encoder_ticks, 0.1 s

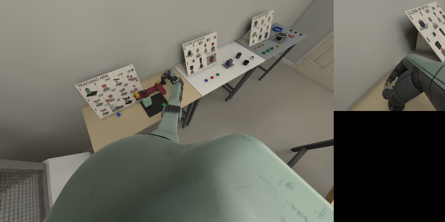R joints 44 43 36 54 -33 2, 766 -457 94, 72 39 -58, 47 -88 0, 4, tips 20 41 148, 21 76 150, 8 52 81, -13 49 72. Torso joints 726. Base. Head -34 60. Camera 85 -38 830, 41 -28 -87, -56 -83 0
2552,2538,2462,2668,1674,2075,4,20,41,148,21,76,150,8,52,81,-13,49,72,726,0,0,2048,1660,2732

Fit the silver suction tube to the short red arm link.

2553,2526,2510,2627,1652,2125,0,21,53,144,23,64,146,8,52,77,-13,50,69,726,0,0,2048,1662,2732
